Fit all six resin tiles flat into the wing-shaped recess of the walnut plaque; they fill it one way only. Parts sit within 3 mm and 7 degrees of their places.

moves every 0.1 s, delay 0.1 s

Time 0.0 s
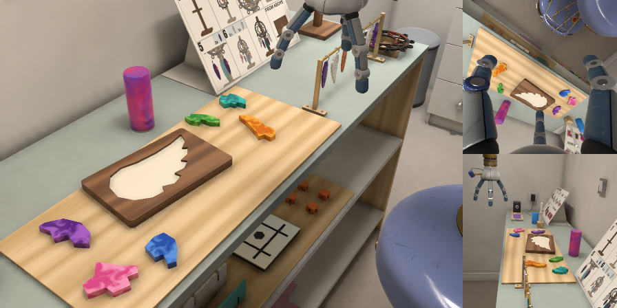C537 R539588431501600501448501414142t500418647i571541647m429541647e593497378

hold
B503500499
B511499496
B521498492
B529498489
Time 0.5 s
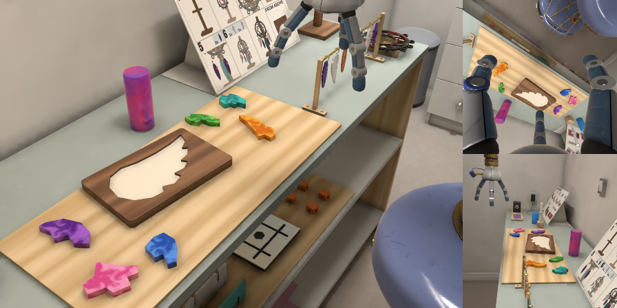C537 R536588434501600501447501415142t500418647i571541647m429541647e590497380

B535498487
B540497485
B541497484
B537497486
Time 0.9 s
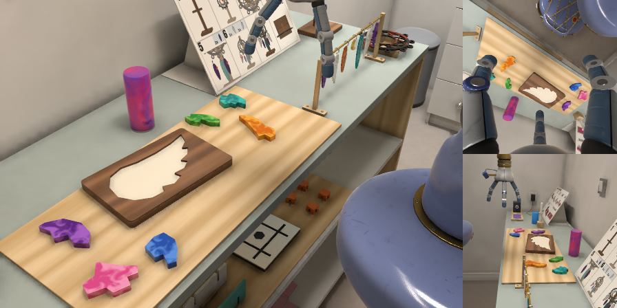C537 R527588445501600501444501417142t500418647i571541647m429541647e581497388

B531498489
B523498492
B513499495
hold
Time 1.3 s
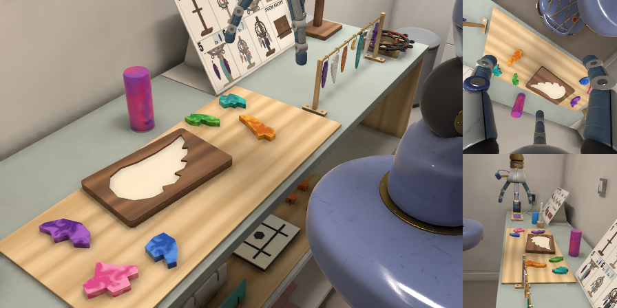C537 R520588455501600501442501419142t500418647i571541647m429541647e571497397

hold
hold
hold
hold
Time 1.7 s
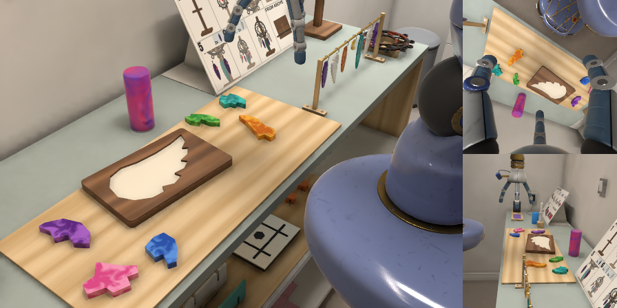C537 R520588455501600501442501419142t500418647i571541647m429541647e570497397

R499501501500501500500
R495508506500509500500t500506500i495497500m505497500
R490517512500519500500t500512500i490494500m510494500
R484526518500530500500t500511500i490494500m510494500
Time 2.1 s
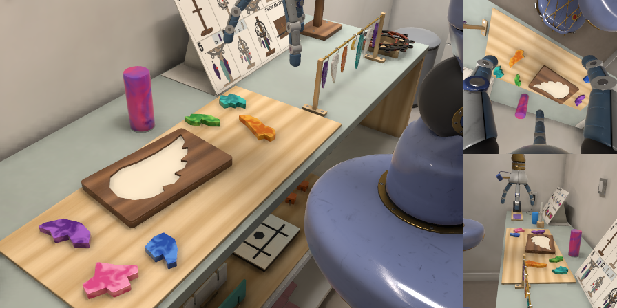C537 R519590456501600501435501424141t500422647i568539647m432539647e568497398

R479532523500539500500t500509499i491495499m509495499
R478536526501543500500t500506500i491495500m509495500
R479538527501544500500t500505500i490495500m510495500
R480538526501544501500t500506500i496498500m504498500
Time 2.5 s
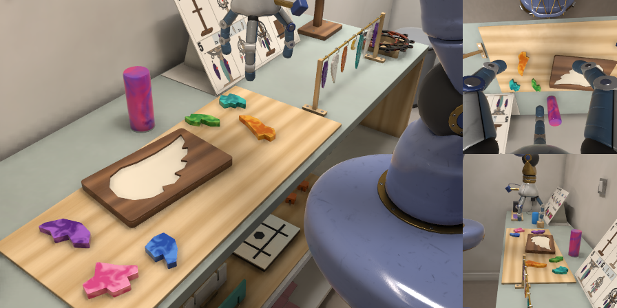C537 R511604465502600500404502471114t500434647i556532647m444532647e548502403

R479538526501544501500t500507500i496498500m504498500e452528516
R480539526501544501500t500508500i497498500m503498500e454532516
R479540526501544501500t500499500i494496500m506496500e458535517
R479538526501544501500t500509500i481489498m519489498e462537518
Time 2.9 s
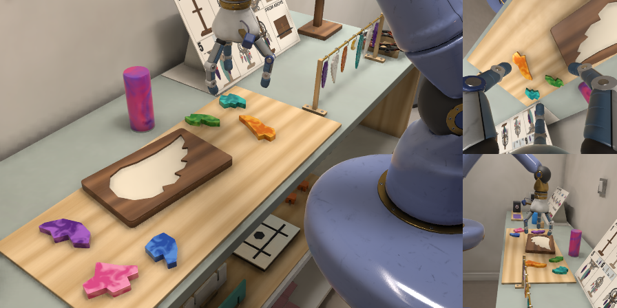C537 R502620475502600499406503534100t500442647i550529647m450529647e527514410

R477536526501544501500t500501500i499500500m501500500e466540518
R476537526501544501500t500507500i495497500m505497500e470543518
R477537526501542501500t500499500i509505501m491505501
R481530521501535501500i506503500m494503500
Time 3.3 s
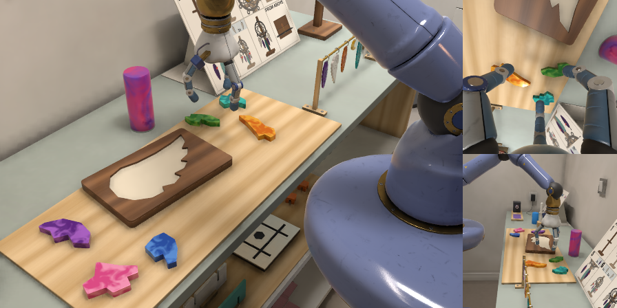C537 R491636485502600498445503583086t500446647i543525647m457525647e512532418

R486522514501526501500
R492515507501514501500
R497511502
R500506500
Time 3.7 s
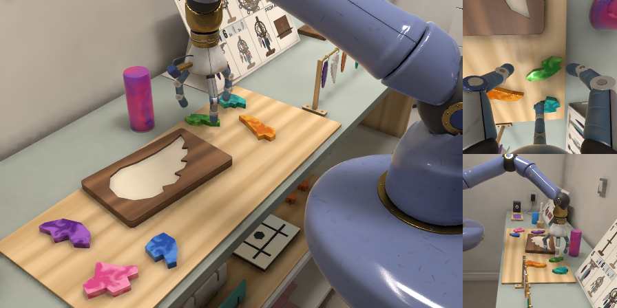C537 R486645490501600498474502596095t500445647i548528647m452528647e506544424

R501502500501500501500
R500500500
hold
hold
hold
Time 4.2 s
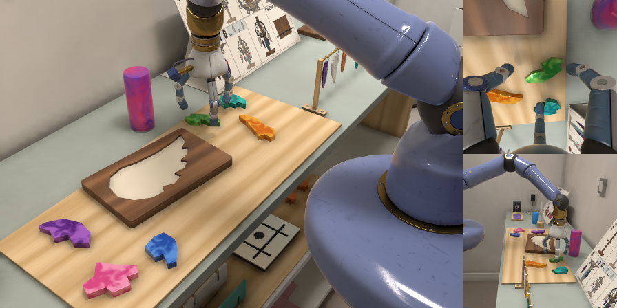C537 R486646490500600499474501596095t500445647i548528647m452528647e506544424

Rt500520500m515491500
Rm513492501
Rm513493501
Rm512493500
Rm512493500
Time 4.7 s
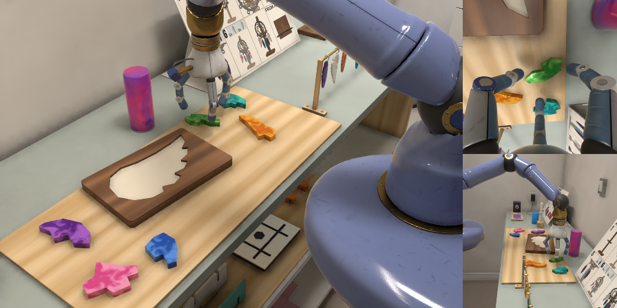C537 R486646490500600499474501596074t500463647i548528647m464521648e506544424

Rm512493499
Rm510494499
hold
hold
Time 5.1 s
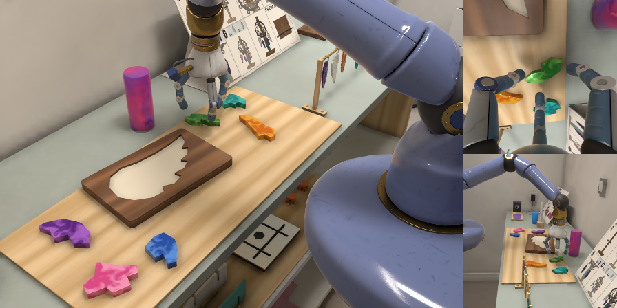C537 R486646490500600499474501596063t500464647i548528647m477513647e506544424

hold
R501506501
R501512502
R500514503
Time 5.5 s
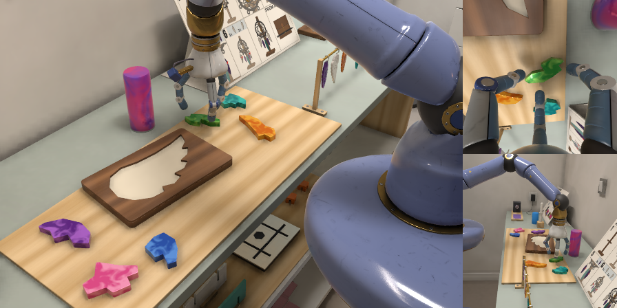C537 R486647490500600499474501596060t500464647i548528647m480511647e506545424

R500512502
hold
R500502500
hold
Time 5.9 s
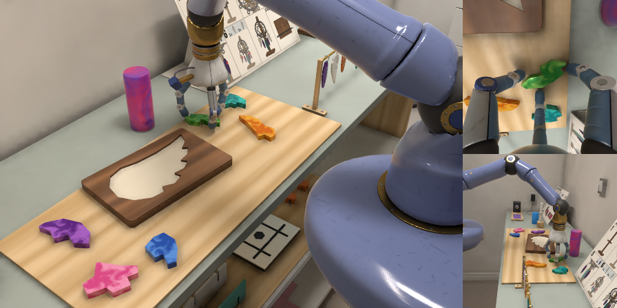C537 R486652491500600499474501596060t500464647i548528647m480511647e505548426

hold
hold
R500500500500499500500
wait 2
R500500500t500509500i494496500m506497500
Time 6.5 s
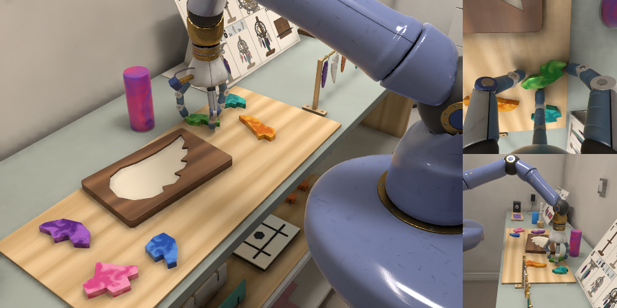C537 R486652491500600499473501596060t500464647i548528647m480511647e505548426

hold
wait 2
Rt500502500i497499500m503498500
Rt500503499i495499500m505497499
Rt500504498i494498499m506496498
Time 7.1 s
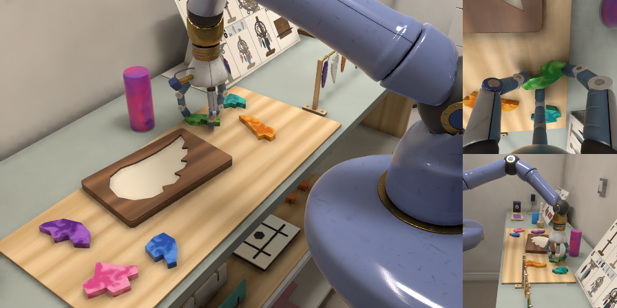C537 R486652491500600499473501596048t500472647i544525647m485509647e505548426

Rt500505497i493498499m507495497
Ri493497499m508495497
Rt500506498i493496499m509495496
hold
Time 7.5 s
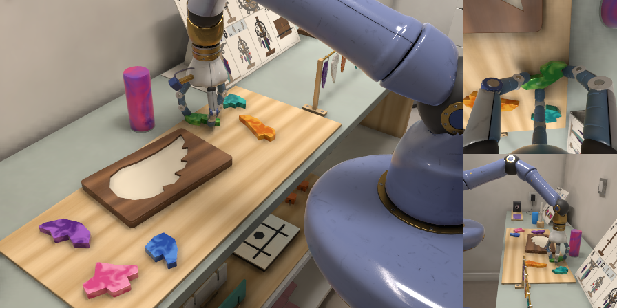C537 R486652491500600499473501596046t500473646i542525646m486508648e505548426

hold
R500484498
R499469496500499500500e503483490
R497469490500491500500e503481487
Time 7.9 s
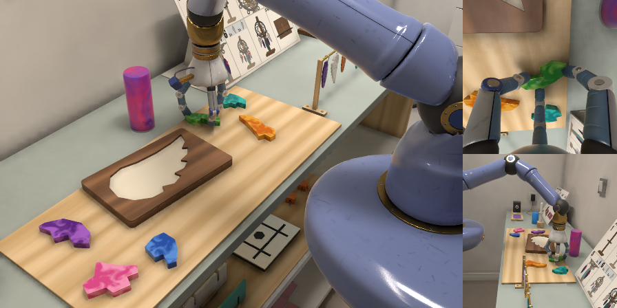C537 R486650491500600499473501596045t500473646i542525646m486508648e506547425

R494480484500482500500e503483486
R491491473500470500500e504482483
R489497465500461500500e505482481
R487500461500458499500e505482481
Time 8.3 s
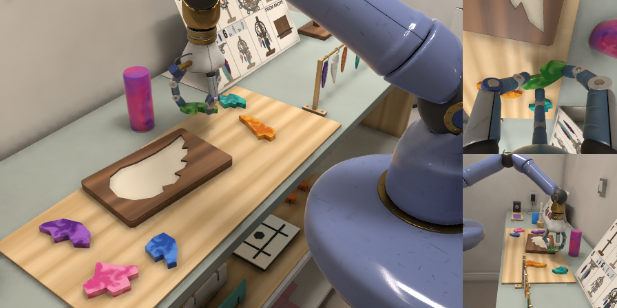C537 R484641484500600499450501586045t500473646i542525646m486508648e507538419

R486500461500457499500e505484482
R485499462500457500500e506485484
R485499463500457500500e506486486
R484498463500457500500e507487487
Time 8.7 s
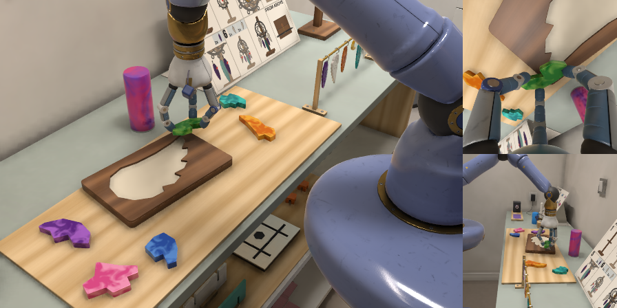C537 R479641468501600500408500540045t500473646i542525646m486508648e510531411

R485499465500459500500e507489489
R489504471499466500500e503494494
R492510479499475500500
R495513489499487500500
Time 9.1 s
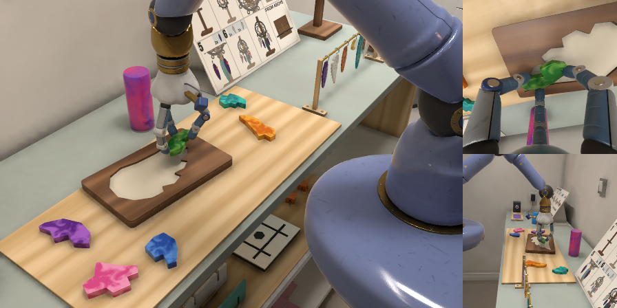C537 R474641455500600501401500483045t500473646i542525646m486508648e512526406

R498511497
hold
R500502501500500500500
hold
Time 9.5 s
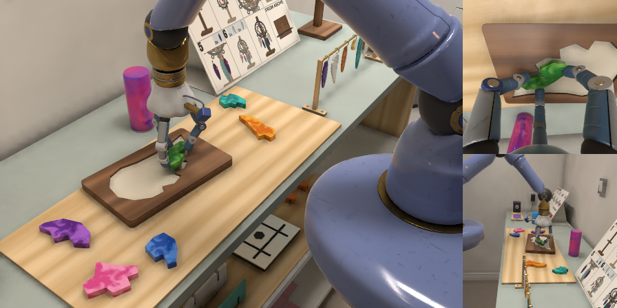C537 R473646453500600500404500472045t500473646i542525646m486508648e511528407

hold
hold
hold
R501501501501500502500
R502503502502500503500
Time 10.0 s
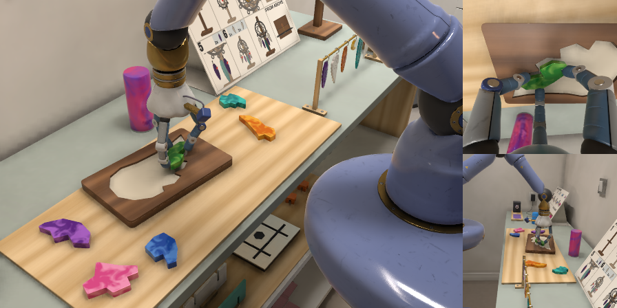C537 R473646453500600500404500471045t500473646i542525646m486508648e510528407

R502504501
R501504500
R501503502500498500500
R502501503500497501500
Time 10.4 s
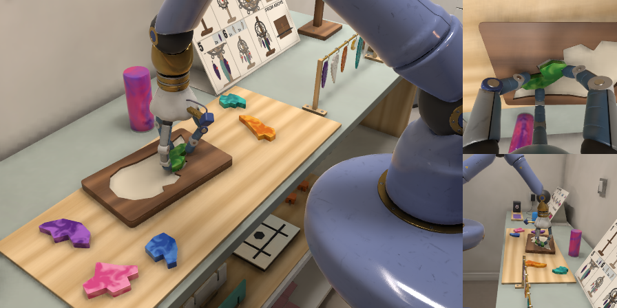C537 R473648453498600502404498471045t500473646i542525646m486508648e511528408

R502500502500497501500
R502500500500499500500
R501500500
hold
hold
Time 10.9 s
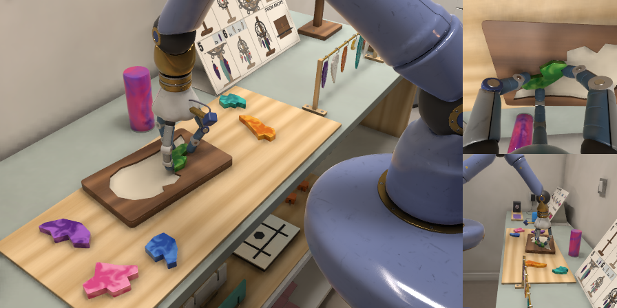C537 R474648454497600502405498468045t500473646i543525646m486508648e511528409

hold
Rt500493500i508505500m492505500
Rt500490500i513507500m492504499
Rt500488500i516509499
Rt500496500i505503500m496502500
Rt500503500i497498500m500501500
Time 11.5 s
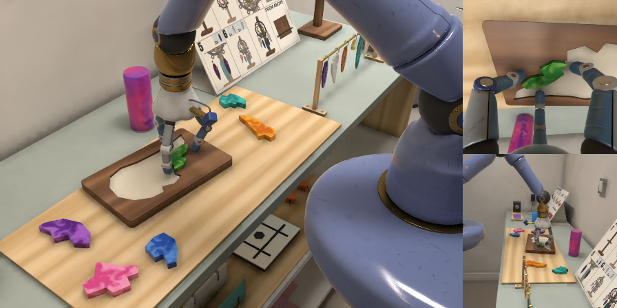C537 R474648454497600502405498468067t500463646i555532646m479512647e511528409

Ri493496500m501499500
hold
Ri497498500m501499500
hold
hold
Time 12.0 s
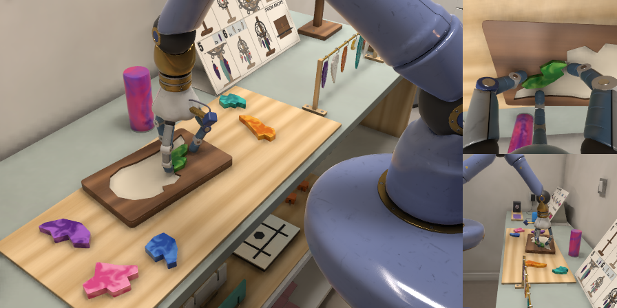C537 R474648454497600502405498468059t500467646i549528646m480511647e511528409

R499487500
R500476501500501500500
R509479506500506500500
R520490514500512499500
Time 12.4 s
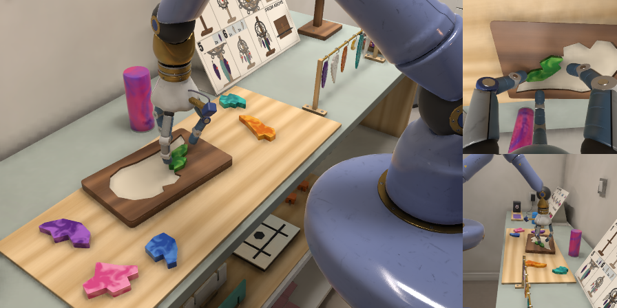C537 R475641455497600502404498472058t500467646i549528646m480511647e514524408

R535497526499519499500
R546499534499525499500e508498514
R550500537499528498500
R549500537499528498500
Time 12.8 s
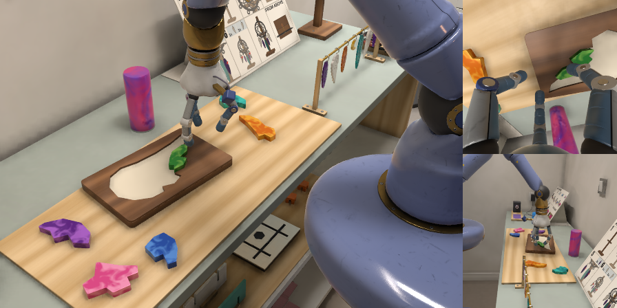C537 R490641465499600501400499500058t500467646i549528646m480511647e517522411

R548500536499528499500
R548502533499527499500
R539508527499522499500
R527514522499516499500e497513519
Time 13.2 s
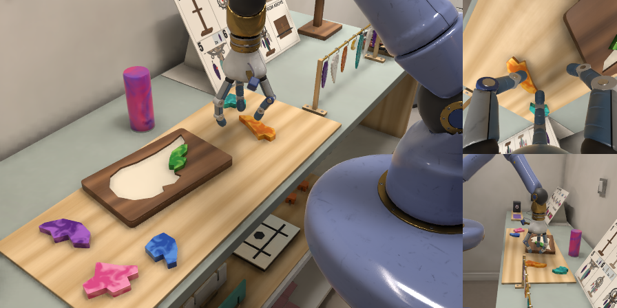C537 R509641479500600500408500539058t500467646i549528646m480511647e521523420

R513514513500509499500
R504511504
hold
R500502500
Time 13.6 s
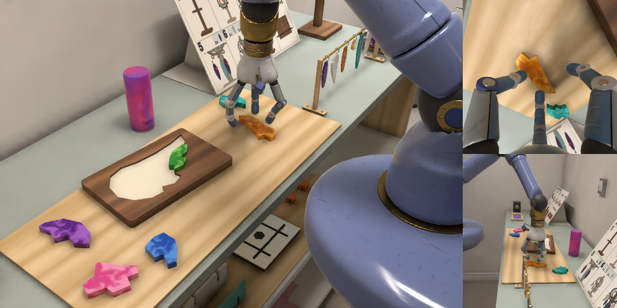C537 R514646483501600499413502549058t500467646i549528646m480511647e520527426

hold
hold
Rt500488500i490495500m490506500
Rt500474501i487493501m489507500
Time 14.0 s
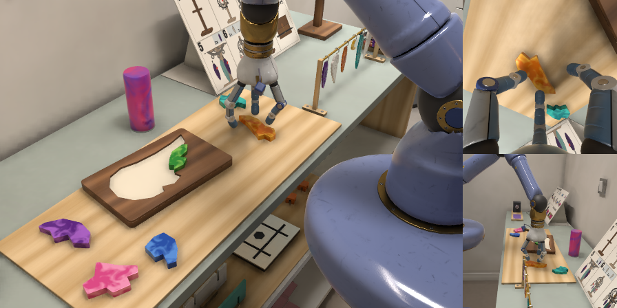C537 R514647483501600499413501549058t500467646i549528646m480511647e519528426

Rt500474500i487493501m489507500
Rt500479500i489493501m488507500
Rt500489500i488493501m487507500
Rt500494500i488493500
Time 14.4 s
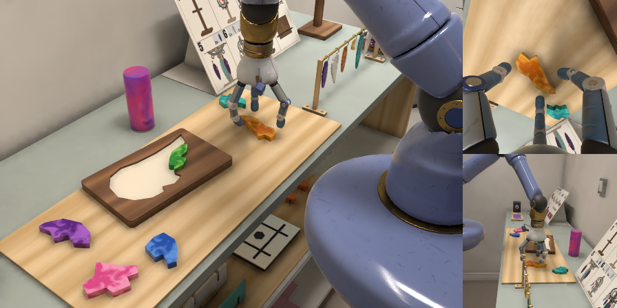C537 R514647483501600499413501549077t500438647i534520647m466520647e519528426

Ri489494499
hold
hold
hold
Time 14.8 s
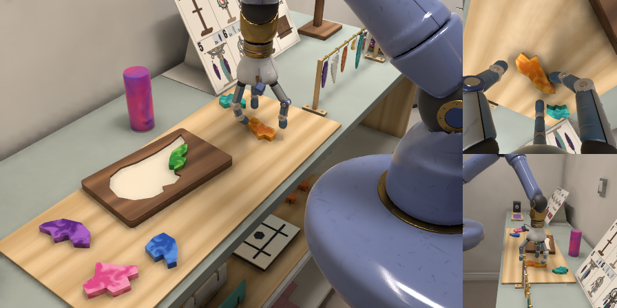C537 R514647483501600499413501549077t500435647i522513647m458524647e519528426

hold
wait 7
R500505500
R499511500
R499513500
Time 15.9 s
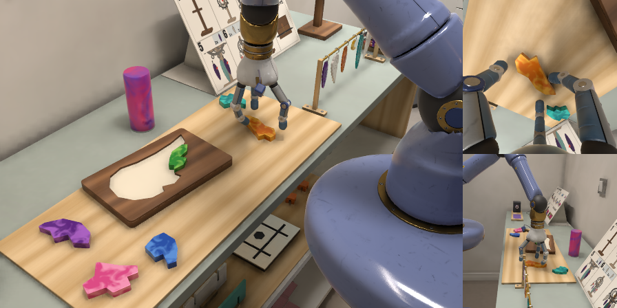C537 R514648483501600499413501548076t500435647i521513647m458524647e519528426

R500511500
R501506500
hold
R500500500
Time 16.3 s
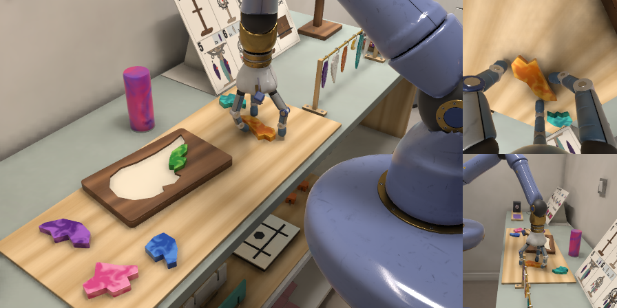C537 R514652483501600499413501549076t500435647i521513647m458524647e518530428

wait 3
R500500500
R499501500499501500500
hold
R500500500
hold
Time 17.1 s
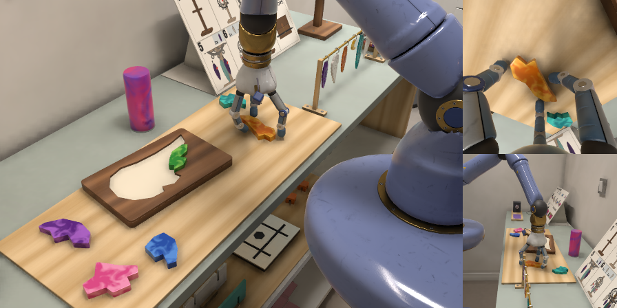C537 R513652483501600498413502549076t500435647i521513647m458524647e518531429

hold
Rt500509500i492495500m506497500
hold
hold
hold
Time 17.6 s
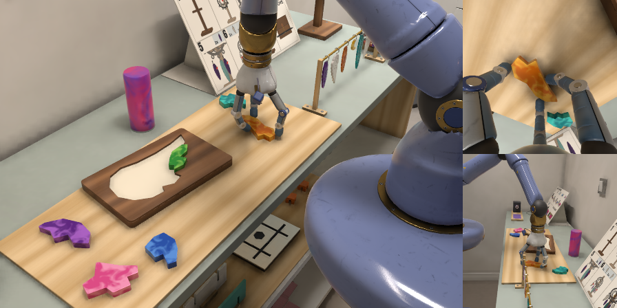C537 R514652483501600498413502549064t500442647i516509647m462522647e518531429

Rt500503500i497498499m503498500
Rt500504499i495497498m504498499
Rt500505499i493496497m505497499
Rt500505500i492495497m506497499
Rt500505500i491494496m507496498
Rt500506501i491494496
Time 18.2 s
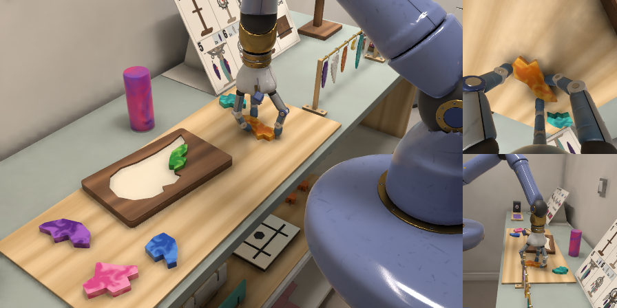C537 R514652483501600498413502549061t500444646i514509647m463521647e518531429

hold
hold
R500484500
R499470498501501500500
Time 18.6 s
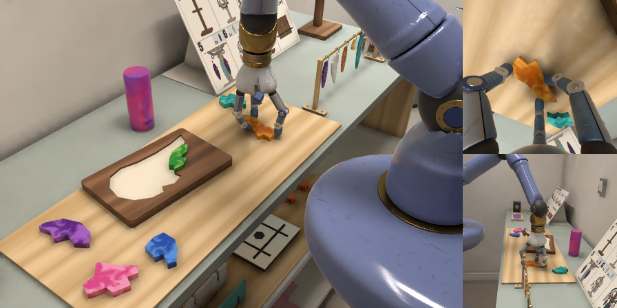C537 R514652483501600498413502549060t500444647i514508647m463520646e518531429

R489469493501508500500
R476478488500516500500
R460489482499525500500e481505473
R450496476500533500500e474513469
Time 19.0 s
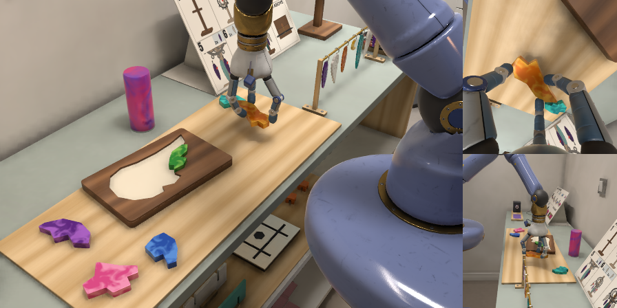C537 R509641480501600499419501559060t500444647i514508647m463520646e519525421

R445501471500537500500e473516467
R444501469500538501500e476517467
R445500470500537501500e479519468
R448499472500536501500e482520471
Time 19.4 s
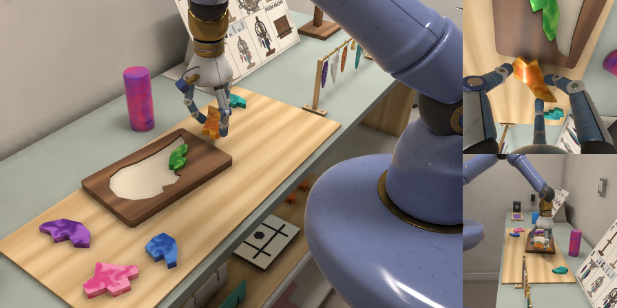C537 R485640469500600499459501591060t500444647i514508647m463520646e508532407

R458501477500530501500
R470504483500522501500
R485507491500512501500
R495509496
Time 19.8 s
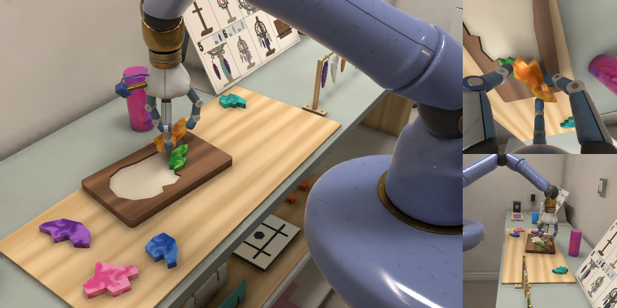C537 R466641459499600499501501600060t500444647i514508647m463520646e501539397

R500506499
hold
hold
hold
hold
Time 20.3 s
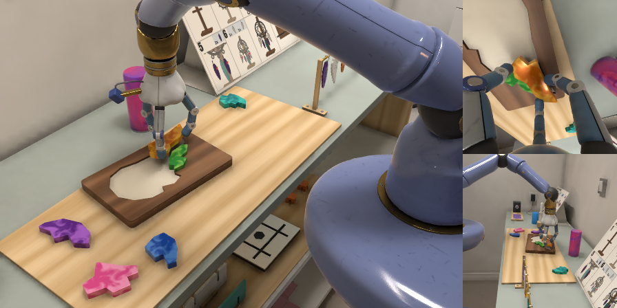C537 R465643458498600499504501600060t500444647i514508647m463520646e501541397

R500503501
R499506501499500500500
R499507501
R499507500499500500500
R500505499
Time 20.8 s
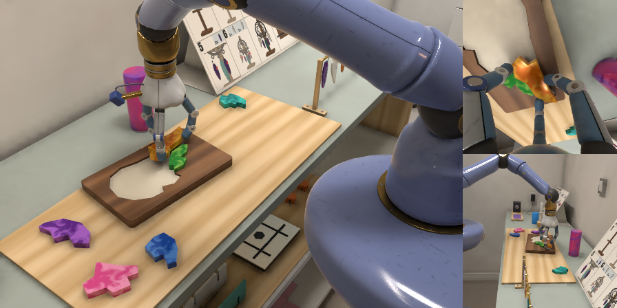C537 R465646458499600498505502600060t500444647i514508647m463520646e500542398

R501503499
hold
hold
hold
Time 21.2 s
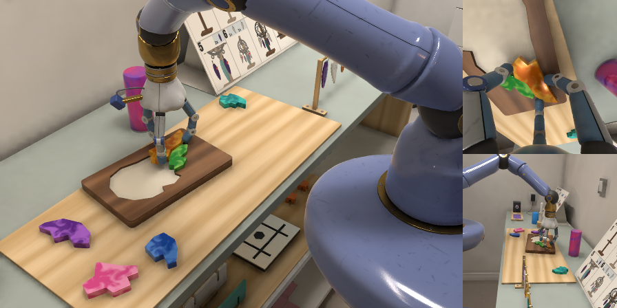C537 R465647458499600498504502600060t500444647i514508647m463520646e500543399

hold
R501500501499499500500
R501501501
R500503500
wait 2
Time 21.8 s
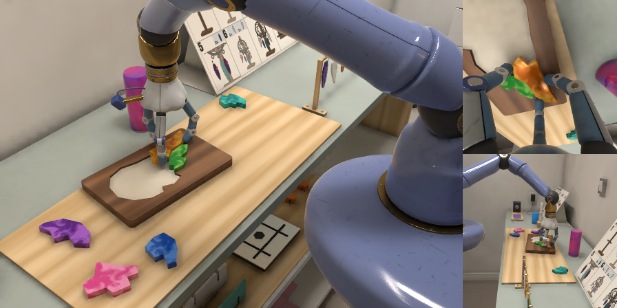C537 R465648458499600497504503600060t500444647i514508647m463520646e500543400

hold
Rt500488499i508505500m492505500
Rt500484498i508505499m487507500
Rt500481497m485509499
